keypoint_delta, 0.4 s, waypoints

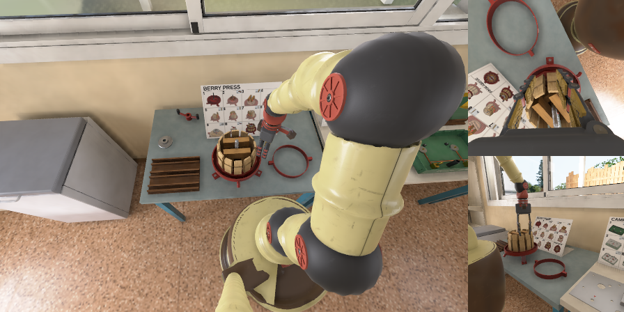R 135 724 423, -1 100 -1, -45 -1 -89, 48. Base. Camera 1707, 0 88 47, 100 0 0

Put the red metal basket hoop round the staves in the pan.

R543582519533500470471501533 B500500500
